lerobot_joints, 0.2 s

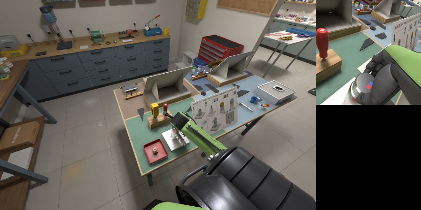R joints -8 36 118 -92 90, 417 -392 176, 21 6 -98, 26 -97 0, 39, tips 15 16 124, 24 71 126, 6 70 125, -10 43 56. Torso joints 888. Base. Head -33 46. Camera 117 -45 805, 58 -38 -72, -55 -84 0
{"j1.pos": -8.0, "j2.pos": 36.2, "j3.pos": 118.0, "j4.pos": -92.4, "j5.pos": 90.2, "grip.pos": 41, "thumb_x.pos": 15.4, "thumb_y.pos": 16.2, "thumb_z.pos": 124.3, "index_x.pos": 23.9, "index_y.pos": 71.1, "index_z.pos": 125.6, "middle_x.pos": 6.2, "middle_y.pos": 70.0, "middle_z.pos": 125.4, "ring_x.pos": -9.9, "ring_y.pos": 43.0, "ring_z.pos": 55.6, "t1.pos": 888.0, "forward.pos": 0.0, "left.pos": 0.0, "turn_left.pos": 0.0, "pan.pos": -33.3, "tilt.pos": 45.9}

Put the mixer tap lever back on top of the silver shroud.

{"j1.pos": -8.2, "j2.pos": 36.3, "j3.pos": 117.7, "j4.pos": -92.1, "j5.pos": 90.4, "grip.pos": 27, "thumb_x.pos": 15.9, "thumb_y.pos": 21.2, "thumb_z.pos": 123.8, "index_x.pos": 23.4, "index_y.pos": 68.6, "index_z.pos": 125.1, "middle_x.pos": 6.1, "middle_y.pos": 67.5, "middle_z.pos": 124.4, "ring_x.pos": -9.9, "ring_y.pos": 43.0, "ring_z.pos": 55.5, "t1.pos": 888.1, "forward.pos": 0.0, "left.pos": 0.0, "turn_left.pos": 0.0, "pan.pos": -33.1, "tilt.pos": 45.9}
